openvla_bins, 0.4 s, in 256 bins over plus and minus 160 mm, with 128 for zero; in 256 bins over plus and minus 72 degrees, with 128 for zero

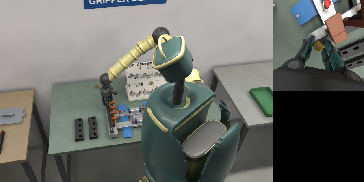R -218 86 2064, -2 73 69, -58 55 -60, 33. Base. Camera 1568, 2 -73 -68

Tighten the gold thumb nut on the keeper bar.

128 128 128 129 98 99 34 128 128 128
